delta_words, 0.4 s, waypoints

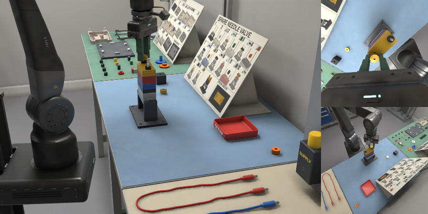R -61 391 1280, 0 100 0, -50 0 -87, 26. Base. Camera 598, -1 41 91, 100 1 0

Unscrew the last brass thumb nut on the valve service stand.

R right 0 ccw 33 close 4 B500500500
